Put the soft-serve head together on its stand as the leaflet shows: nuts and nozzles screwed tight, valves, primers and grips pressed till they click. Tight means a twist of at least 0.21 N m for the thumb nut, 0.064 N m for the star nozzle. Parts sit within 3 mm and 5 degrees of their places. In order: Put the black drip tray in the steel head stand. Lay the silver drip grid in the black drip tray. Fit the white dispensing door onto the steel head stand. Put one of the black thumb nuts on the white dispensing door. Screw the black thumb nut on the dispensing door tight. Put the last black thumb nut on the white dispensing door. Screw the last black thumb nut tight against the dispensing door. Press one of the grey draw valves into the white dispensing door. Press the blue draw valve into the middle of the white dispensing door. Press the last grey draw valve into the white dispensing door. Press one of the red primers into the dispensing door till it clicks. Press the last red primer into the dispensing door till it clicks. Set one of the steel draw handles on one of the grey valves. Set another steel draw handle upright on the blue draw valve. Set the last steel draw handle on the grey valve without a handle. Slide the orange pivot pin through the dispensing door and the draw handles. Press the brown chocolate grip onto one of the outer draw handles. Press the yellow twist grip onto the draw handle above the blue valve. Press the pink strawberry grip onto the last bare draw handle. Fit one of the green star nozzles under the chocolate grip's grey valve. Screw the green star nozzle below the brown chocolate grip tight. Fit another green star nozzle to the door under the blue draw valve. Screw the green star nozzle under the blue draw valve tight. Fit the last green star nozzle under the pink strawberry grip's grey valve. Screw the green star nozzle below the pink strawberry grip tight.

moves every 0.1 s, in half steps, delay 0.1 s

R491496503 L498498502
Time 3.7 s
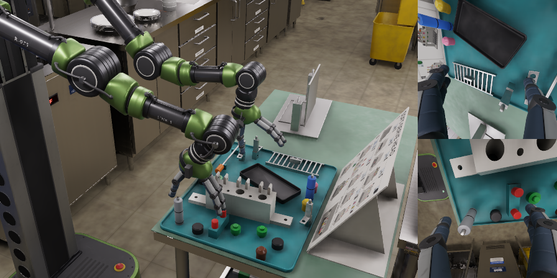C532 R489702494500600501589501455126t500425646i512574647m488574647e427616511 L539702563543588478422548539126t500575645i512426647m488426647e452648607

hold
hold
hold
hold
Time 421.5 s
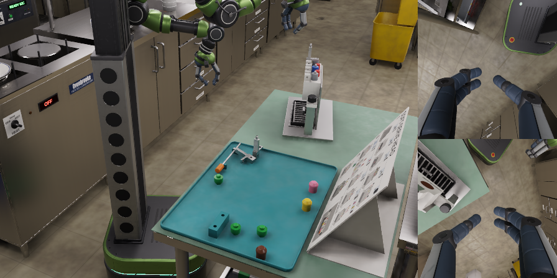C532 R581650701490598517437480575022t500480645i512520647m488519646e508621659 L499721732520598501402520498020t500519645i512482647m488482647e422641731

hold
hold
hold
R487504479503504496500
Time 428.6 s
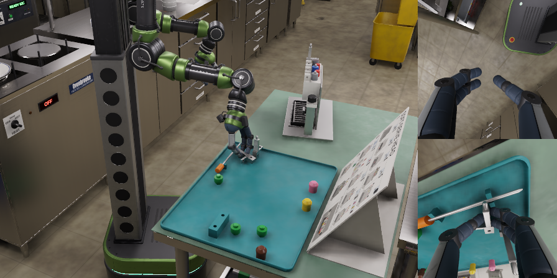C532 R526717577519597485566499576007t500488646i512512647m488512647e445647624 L499721732520598500402520498020t500519645i512482647m488482647e422641731

R500474500t500509496i500493497m500494498
R500462500t500518492i500486495m500489495
R500456500t500523488i500482492m500484492
R498458500t500519490i500482492m500486494
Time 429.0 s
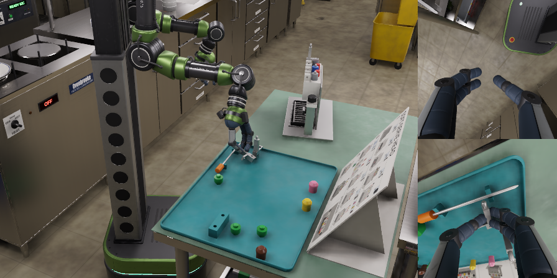C532 R526713577519597485566498576002t500491644i512511647m488509646e445647624 L499721732520598500402520498020t500519645i512482647m488482647e422641731

R498470500i500480491
Ri500480490m500486493
hold
hold
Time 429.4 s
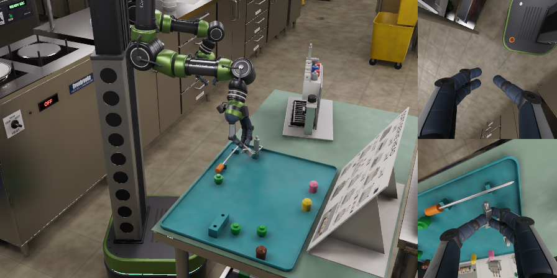C532 R526708577519597485566499576001t500492643i512511647m488509646e444647625 L499721732520598500402520498020t500519645i512482647m488482647e422641731

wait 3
Rt500516492i500479490
hold
hold
R498490500
R500482498
R501470494502496502500
R502464490503492507500
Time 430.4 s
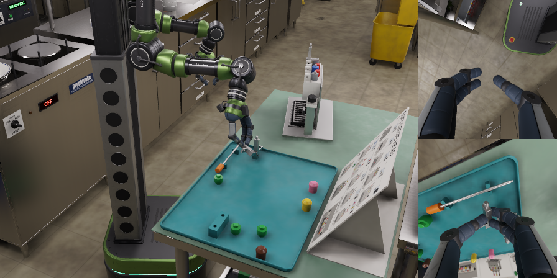C532 R526707577519597485565498576001t500492643i512511647m488509646e444647625 L499721732520598500402520498020t500519645i512482647m488482647e422641731

R505464485508484512500
R508468479513478517500
R509474473517472521500
R511480472516470525500
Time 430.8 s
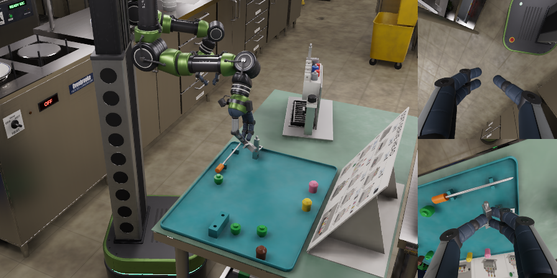C532 R527701574513599492558499582001t500492643i512511647m488509646e448647624 L499721732520598500402520498020t500519645i512482647m488482647e422641731

R511486472515468527500
R513488472513468527500t500515493i500478489m500486493
R513492474512468526500
R513494474512470526500
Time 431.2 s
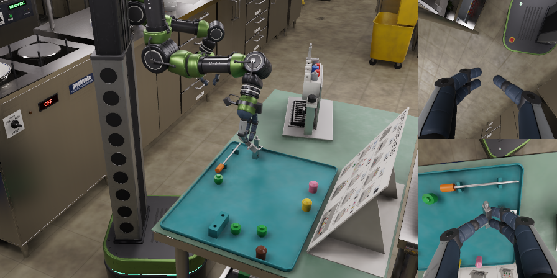C532 R529699570498600502542499591001t500492644i512511647m488509646e457648620 L499721732520598500402520498020t500519645i512482647m488482647e422641731

R513496474510470526500
R513496474509470528500
R510498475507468528500
R510500475505468527500
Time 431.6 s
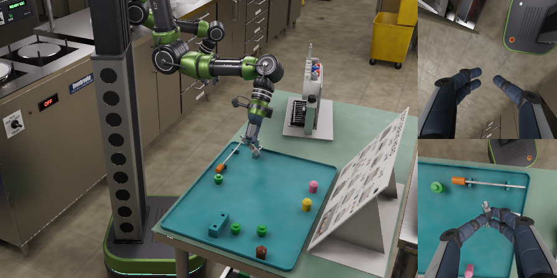C532 R531699565481598507525498597001t500492644i512511647m488509646e466647616 L499721732520598500402520498020t500519645i512482647m488482647e422641731

R512502478505468527500
R512502478503468529500
R512502480501470529500
R509502481501470529500
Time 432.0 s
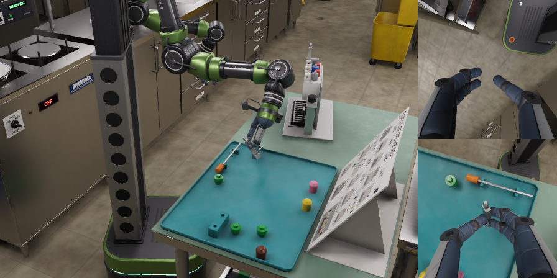C532 R533699561463593504506498600001t500492644i512511647m488509646e475645612 L499721732520598500402520498020t500519645i512482647m488482647e422641731

R508502479499470528500
R508504479499468528500
R508506479497468530500
R510506479495468530500
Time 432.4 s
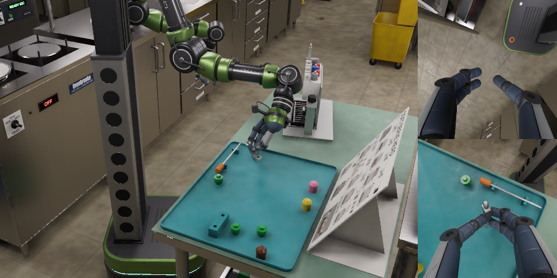C532 R534700557447585496488498599001t500492644i512511647m488509646e481643610 L499721732520598500402520498020t500519645i512482647m488482647e422641731

R510506479493468529500
R512506478493468527500t500515494i500478488
R512508478491468527500
R510508477491470527500
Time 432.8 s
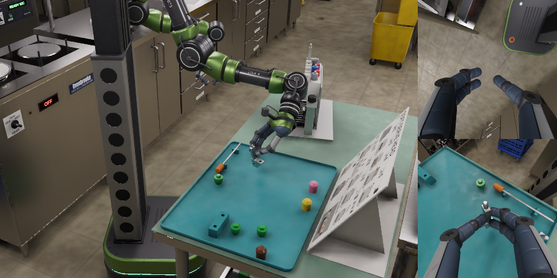C532 R536701553435574481470498595001t500491644i512511647m488509646e487641609 L499721732520598500402520498020t500519645i512482647m488482647e422641731

R510508479489470527500
R510508479487470526500
R510510479488470522500
R507510481488474520500
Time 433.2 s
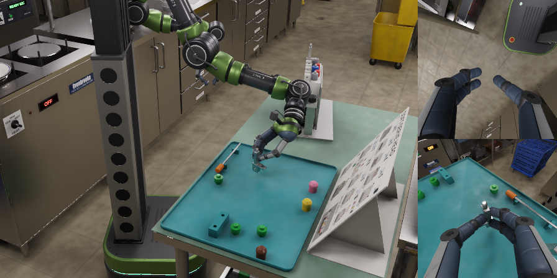C532 R538703549429561465454498589002t500491645i512510646m488509646e491639609 L499721732520598500402520498020t500519645i512482647m488482647e422641731

R505506485491480515500
R502504490494486511500
R501502494
R500500498498496502500
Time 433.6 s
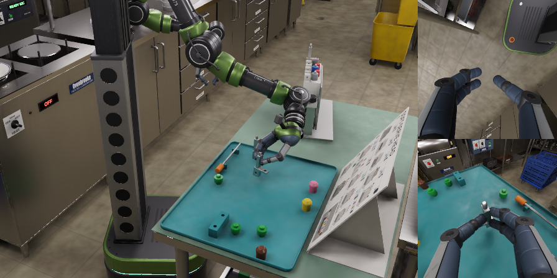C532 R539704546429553454444497583002t500491645i512510646m488509646e494638609 L499721732520598500402520498020t500519645i512482647m488482647e422641731

hold
hold
hold
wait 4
R496500501501500494500
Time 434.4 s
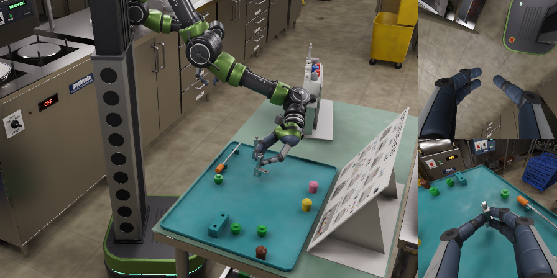C532 R539704545429552453444498583002t500491645i512510646m488509646e494638609 L499721732520598500402520498020t500519645i512482647m488482647e422641731

R496504501501500486500
R496508501499500484500
R498510502498500487500
R498510502
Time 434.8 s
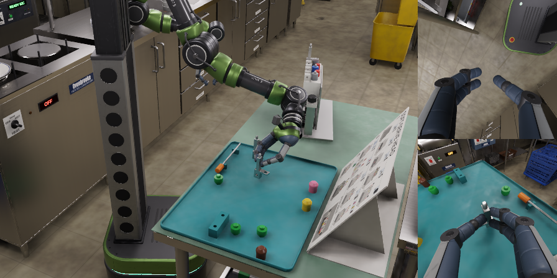C532 R539706545433557453444502583002t500491645i512510646m488509646e491640610 L499721732520598500402520498020t500519645i512482647m488482647e422641731

R500512502500500498500
R500512500
R500512500
R498512500
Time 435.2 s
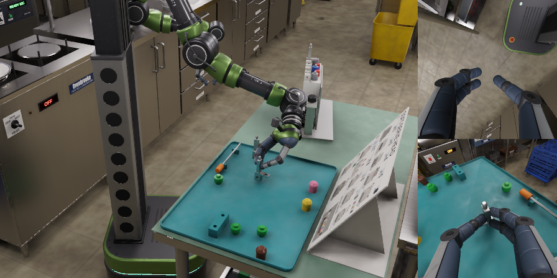C532 R539708545434558453444503583002t500491645i512510646m488509646e491639610 L499721732520598500402520498020t500519645i512482647m488482647e422641731

R498512500
R498512502
R498498502
hold
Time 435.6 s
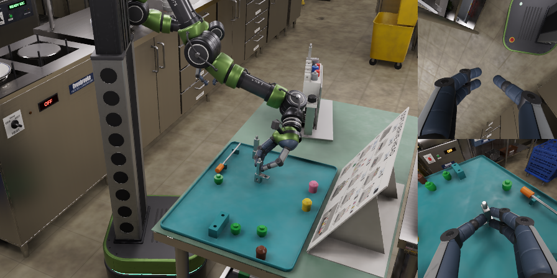C532 R539710545434558453444503583002t500491645i512510646m488509646e493639609 L499721732520598500402520498020t500519645i512482647m488482647e422641731

hold
hold
hold
hold
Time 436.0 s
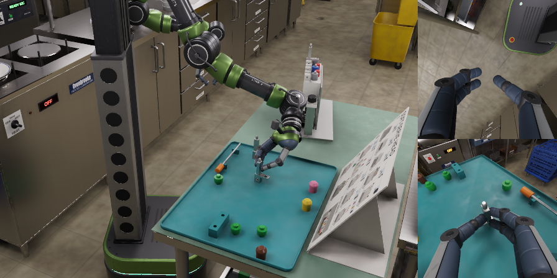C532 R539710545434558453444503583002t500491645i512510646m488509646e492639609 L499721732520598500402520498020t500519645i512482647m488482647e422641731

Rt500514494i500480490m500487494
Rt500506498i500491496m500494498
Rt500499500i500501500m500501500
Rt500498500i500502500m500502500
Rt500497500i500502500m500504500
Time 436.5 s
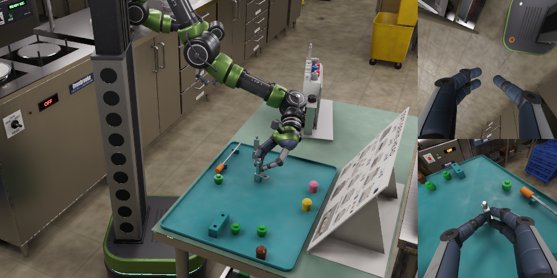C532 R539710545434558453444503583004t500490645i512512647m488509646e492639609 L499721732520598500402520498020t500519645i512482647m488482647e422641731

Rt500496500i500503500m500505500
Rt500489500i500509500m500510501
Rt500488500i500511500m500511501
hold
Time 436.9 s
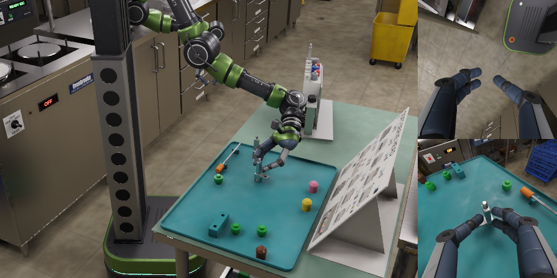C532 R539710545434558453444503583018t500482645i512517647m488516646e492639609 L499721732520598500402520498020t500519645i512482647m488482647e422641731

Rm500505500
hold
hold
Rm500501500
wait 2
R503494505
R508490510
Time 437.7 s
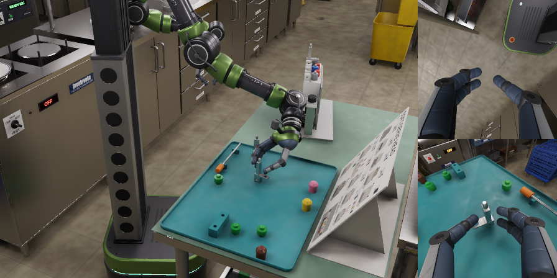C532 R539710545434558453444503583032t500476645i512524647m488524646e492639609 L499721732520598500402520498020t500519645i512482647m488482647e422641731

R522478516
R532468524
R531470522
R518480515
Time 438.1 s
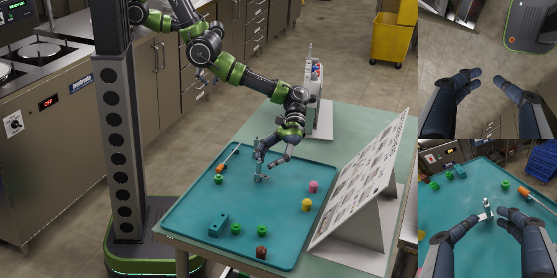C532 R543706548434558453444503582032t500475645i512524647m488524646e494638610 L499721732520598500402520498020t500519645i512482647m488482647e422641731

hold
hold
hold
hold
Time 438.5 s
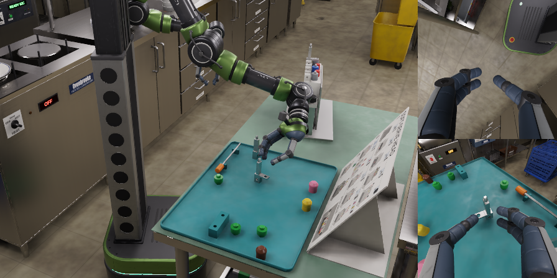C532 R545704549434558453444503583032t500475645i512524647m488524646e495638611 L499721732520598500402520498020t500519645i512482647m488482647e422641731

hold
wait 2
R496496499503502494500
R494494497508506489500
R489490492513508482500
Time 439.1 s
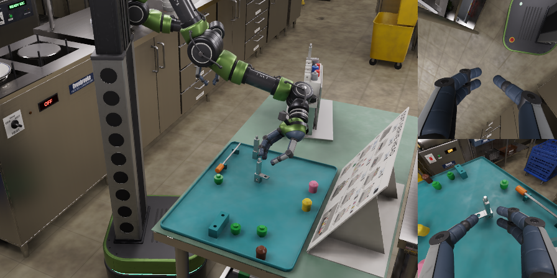C532 R545704549434560454444503583032t500475645i512524647m488524646e495638611 L499721732520598500402520498020t500519645i512482647m488482647e422641731

R488488490519512475500
R486486489524514470500
R486486489524516466500
R486486489525516464500
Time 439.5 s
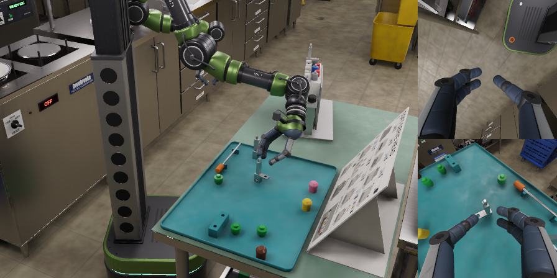C532 R543703548441574466451501587032t500475645i512524647m488524646e489640610 L499721732520598500402520498020t500519645i512482647m488482647e422641731

R486488489525516462500
R486486489525516460500
R484488489524518460500
R484488489522518459500
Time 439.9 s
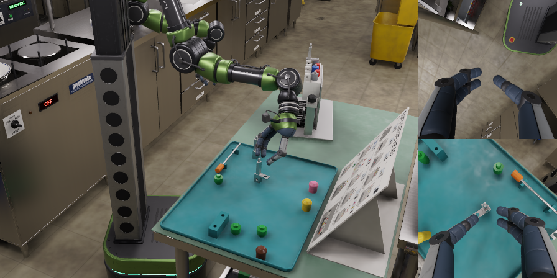C532 R542701546457589483459497591032t500475645i512524647m488524646e481643609 L499721732520598500402520498020t500519645i512482647m488482647e422641731

R484488489521518461500
R484488489519516461500
R486488489519514463500
R485490491514512470500
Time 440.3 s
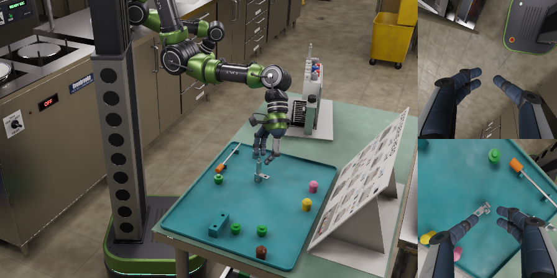C532 R540700545478598499467494594032t500475645i512524647m488524646e474645609 L499721732520598500402520498020t500519645i512482647m488482647e422641731

R487492494510510475500
hold
hold
hold
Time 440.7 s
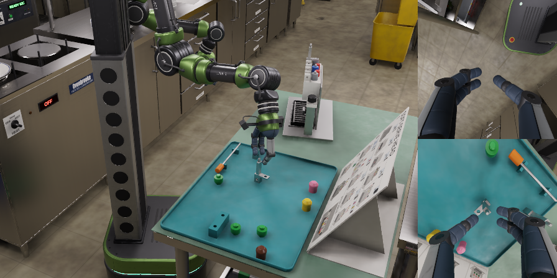C532 R538699543492600505472492596032t500475645i512524647m488524646e470646610 L499721732520598500402520498020t500519645i512482647m488482647e422641731

hold
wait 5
R498508502
R497520504502498498500
R497532504
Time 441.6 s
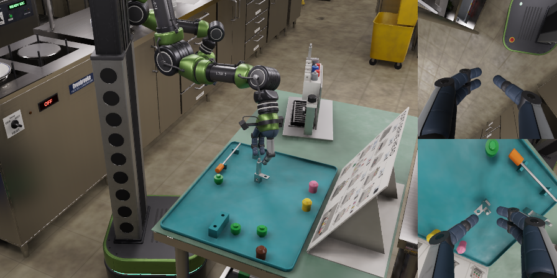C532 R538699544492600505472492596032t500475645i512524647m488524646e469646610 L499721732520598500402520498020t500519645i512482647m488482647e422641731

R498538502
R498534500
R498524500
R498514500
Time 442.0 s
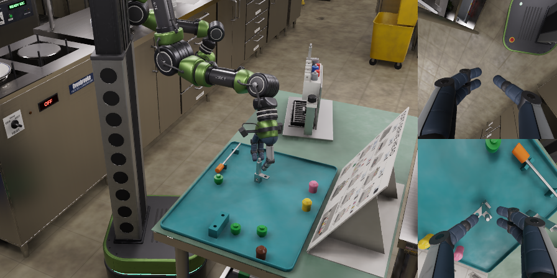C532 R538705544492599507471491595032t500475645i512524647m488524646e469646610 L499721732520598500402520498020t500519645i512482647m488482647e422641731

hold
R498500502
hold
hold
hold
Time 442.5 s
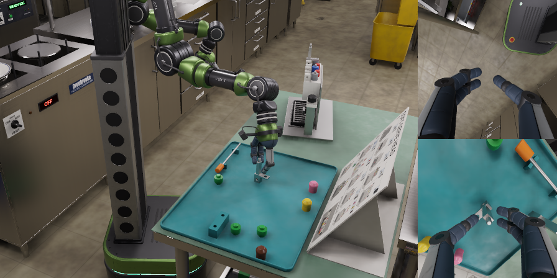C532 R538707544492599506471492595032t500475645i512524647m488524646e469646610 L499721732520598500402520498020t500519645i512482647m488482647e422641731

Rt500503500i500495500m500496500
Rt500504500m500495500
Rt500504500i500494500
Rt500504500i500494500m500495500
Rt500504500i500494500m500495500
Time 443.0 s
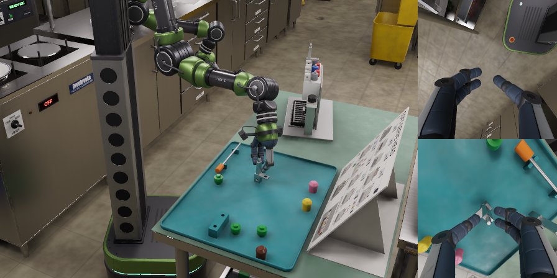C532 R538707544492599506471492595023t500479645i512519647m488519646e469646610 L499721732520598500402520498020t500519645i512482647m488482647e422641731

Rt500504500i500494500m500495500
Rt500504500i500494500m500495500
Rt500504500i500494500m500495500
Rt500504500i500494499m500495500
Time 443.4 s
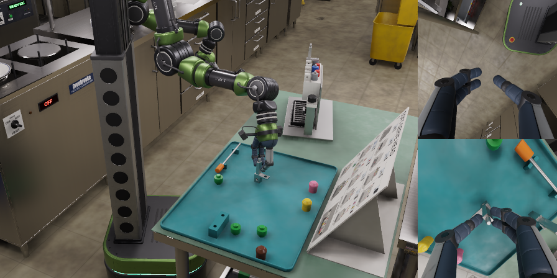C532 R538707544492599506471492595012t500484645i512512647m488514647e469646610 L499721732520598500402520498020t500519645i512482647m488482647e422641731

Rt500504500i500494499m500495500
Rt500504501i500494500m500495500
Rt500499500i500499500m500495500
Rt500501500i500498499m500499500
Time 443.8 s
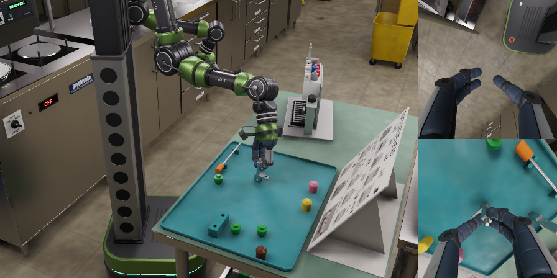C532 R538707544492599506471492595004t500487646i512509648m488508647e469646610 L499721732520598500402520498020t500519645i512482647m488482647e422641731

Rt500508496i500493496m500496497
Rt500515493i500488494m500491495
R498490500t500519490i500484492m500488493
R498478500t500516492m500491496
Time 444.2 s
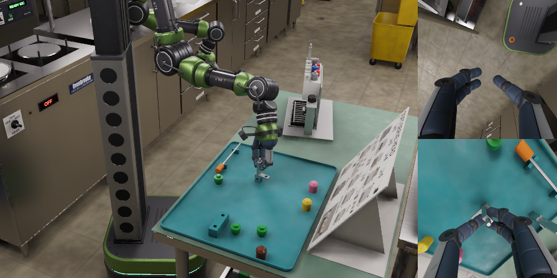C532 R538707544492599506471492595000t500490644i512509647m488502643e469646610 L499721732520598500402520498020t500519645i512482647m488482647e422641731

R498462500i500482492
R498454502t500513494
R496462501i500482491
hold
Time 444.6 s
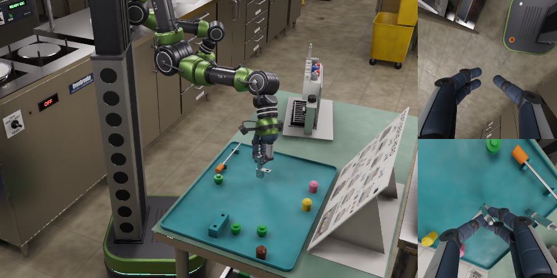C532 R538702543492600506471492595000t500491643i512509647m488499642e469646610 L499721732520598500402520498020t500519645i512482647m488482647e422641731

hold
R498496502
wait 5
R504478511500498500500
R513458527
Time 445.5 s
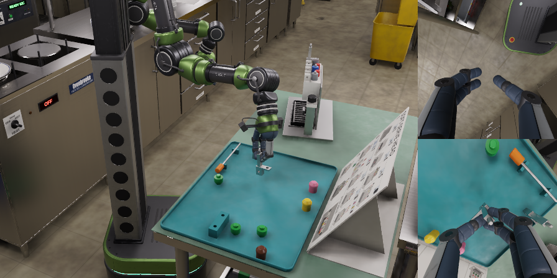C532 R538700544492599506471492595000t500491643i512509647m488499642e469646610 L499721732520598500402520498020t500519645i512482647m488482647e422641731

R525438551500494502500
R536428573500492502500i500481491
R543424591502490502500
R547426600502490502500
